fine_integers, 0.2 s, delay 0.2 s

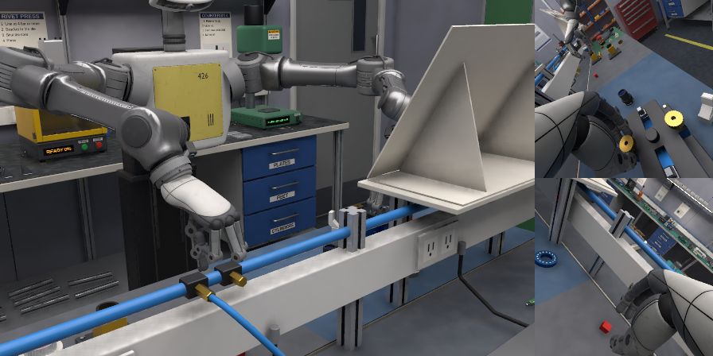R 794 -355 140, 0 0 -100, 95 32 0, 32, tips 15 26 134, 26 75 136, 7 75 136, -11 43 71. L 717 147 87, 0 1 -100, -10 100 1, 22, tips 15 -32 134, 26 -70 135, 7 -69 135, -11 -47 60. Camera 1451 -762 501, -76 59 -27, 62 79 -2
79390,-35480,14050,-18239,-25535,-19,3231,1457,2635,13429,2591,7473,13551,703,7500,13551,-1052,4332,7096,71689,14721,8668,1563,-31338,-128,2171,1548,-3183,13414,2571,-7038,13522,711,-6910,13544,-1071,-4683,6021

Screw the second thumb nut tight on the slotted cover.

79291,-35462,14142,-18249,-25545,-25,3275,1483,2641,13431,2593,7477,13549,704,7494,13554,-1052,4332,7105,71516,14742,8820,10774,-29514,22,2968,1444,-2751,13390,2562,-7302,13562,712,-7249,13536,-1071,-4425,6628
